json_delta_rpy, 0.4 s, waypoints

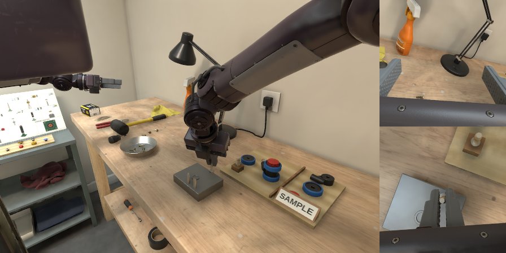R 403 -132 82, 43 15 -89, 35 -94 0, 7. L 393 397 244, 89 -42 -16, -35 -88 32, 110. Base. Camera -2 -462 415, 64 67 -39, 72 -70 -2

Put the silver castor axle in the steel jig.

{"right": {"position": {"x": -44.1, "y": 28.0, "z": -3.4}, "rotation": {"roll": 0.1, "pitch": 0.1, "yaw": 1.4}, "grip": 0.00}, "left": {"position": {"x": 0.2, "y": 0.1, "z": -0.1}}, "base": {"forward": 0.0, "left": -0.1, "turn_left": 0.0}}
